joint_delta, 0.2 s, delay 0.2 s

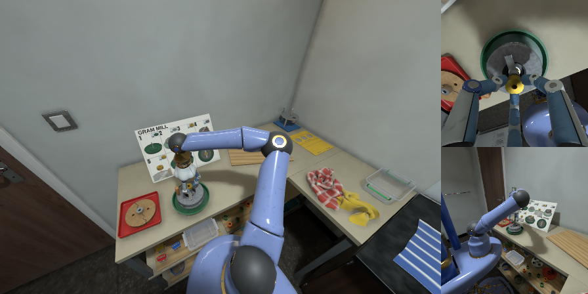R joints -127 -58 -84 114 -59 82 -152, 447 61 112, 0 0 -100, -85 -53 0, 25, tips 0 -21 146, 18 10 146, -17 10 145. Torso joints 487. Base. Camera 16 113 682, 69 -35 -64, -45 -89 0

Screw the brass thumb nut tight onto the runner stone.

R499497495504495495502485t500512495i484489491m515492493 B500500500
